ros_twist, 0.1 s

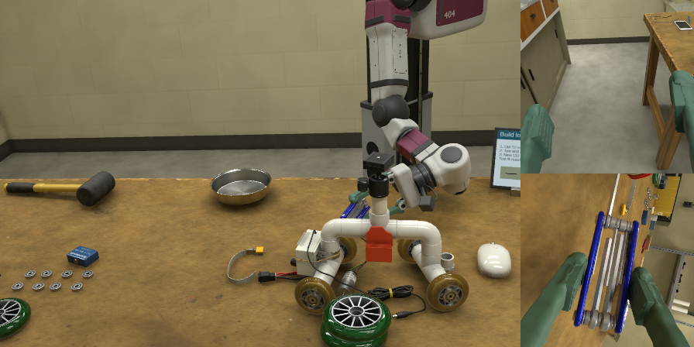R 299 -525 55, -41 -84 -34, -31 -22 92, 36. L 436 475 228, 71 -68 -22, -64 -74 21, 100. Camera 1127 -1280 669, -77 48 -42, 56 82 -9

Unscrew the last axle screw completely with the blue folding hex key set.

right_twist: {linear: {x: 0.009, y: 0.005, z: -0.003}, angular: {x: -0.36, y: 0.58, z: 0.02}}
right_gripper: {position: 0.000}
left_twist: {linear: {x: 0.000, y: 0.000, z: 0.000}, angular: {x: 0.00, y: 0.00, z: 0.00}}
left_gripper: {position: 0.100}
